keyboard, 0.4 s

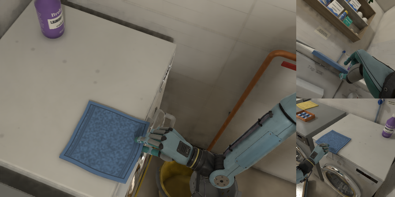R 72 891 381, -82 47 31, -44 -88 17, 18, tips 15 23 125, 15 70 126, 6 43 74, -10 40 66, -21 39 60. Camera 1754, 9 85 51, 100 -10 0

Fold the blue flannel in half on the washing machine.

> x13 thumb 0 6 0 index 1 -8 0
